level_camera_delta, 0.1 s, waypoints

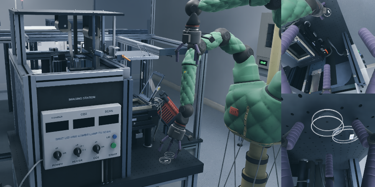R 165 754 1532, -35 93 -12, 73 19 -66, 87. L 237 263 1475, 0 100 0, 43 0 -90, 102. Camera 780, 1 27 96, 100 -3 0

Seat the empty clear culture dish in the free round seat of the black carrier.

R500500499499501500461 L500500501500500500500
